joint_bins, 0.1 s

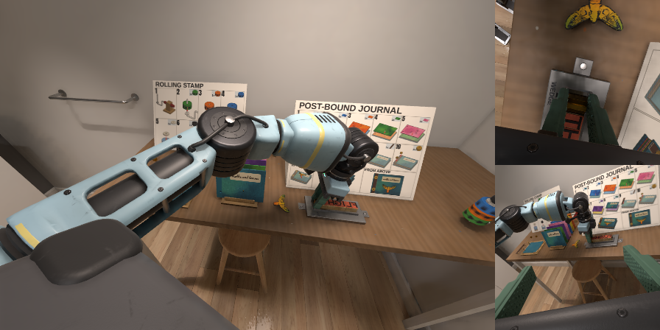R joints 31 49 63 143 -60 87 13, 295 -318 320, 62 73 -28, 71 -68 -21, 110. L joints 121 -2 -111 50 -76 87 162, 595 29 29, -7 16 -99, 93 36 -1, 23. Torso joints 406. Base. Head 30 40. Camera 187 43 463, 67 38 -64, 50 -87 0

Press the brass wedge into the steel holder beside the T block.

128 128 128 128 128 128 128 255 127 128 128 127 128 128 128 0 128 128 128 128 128 128
